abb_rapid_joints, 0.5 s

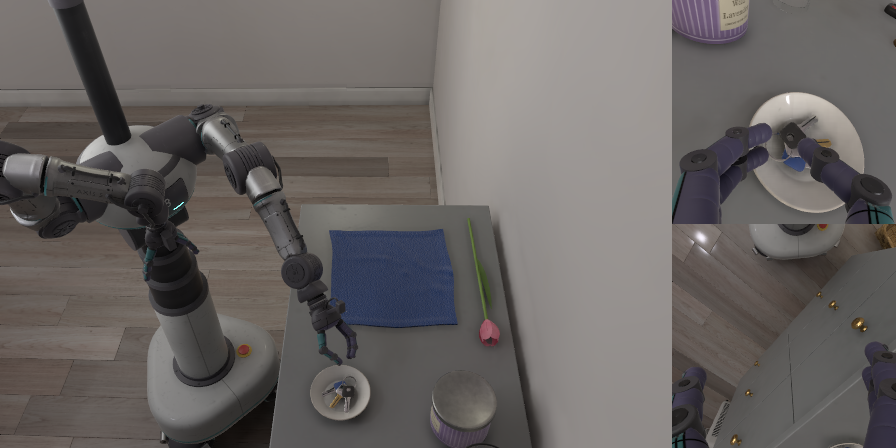R joints 156 18 46 111 -32 -67 -36, 268 -74 181, 0 0 -100, 0 100 0, 83, tips 0 -50 96, 8 49 97, -8 49 97. L joints 110 -11 4 54 50 0 53, 582 66 70, 81 -17 -56, -7 -98 19, 15, tips 0 13 96, 8 -12 97, -8 -13 97. Torso joints 252. Camera 1026 -302 1009, -54 44 -72, 67 74 -4
T_ROB_R: MoveAbsJ [155.5,17.6,46.1,110.8,-32.2,-67.0,-35.6], vmax, fine, tool0;
T_ROB_R: g_MoveTo 83.2;
T_ROB_R: Set_thumb [0.0,-49.8,96.1];
T_ROB_R: Set_index [7.6,49.0,96.9];
T_ROB_R: Set_middle [-7.6,49.0,96.9];
T_ROB_L: MoveAbsJ [110.0,-11.3,4.1,53.8,50.1,0.5,53.0], vmax, fine, tool0;
T_ROB_L: g_MoveTo 14.7;
T_ROB_L: Set_thumb [0.0,13.3,96.1];
T_ROB_L: Set_index [7.6,-12.1,96.5];
T_ROB_L: Set_middle [-7.6,-13.2,97.0];
Set_torso [251.6];

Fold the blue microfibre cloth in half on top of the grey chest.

T_ROB_L: MoveAbsJ [112.2,-10.5,5.7,56.5,49.4,1.1,52.5], vmax, fine, tool0;
T_ROB_L: g_MoveTo 14.9;
T_ROB_L: Set_index [7.6,-12.1,96.3];
T_ROB_L: Set_middle [-7.6,-12.6,97.0];
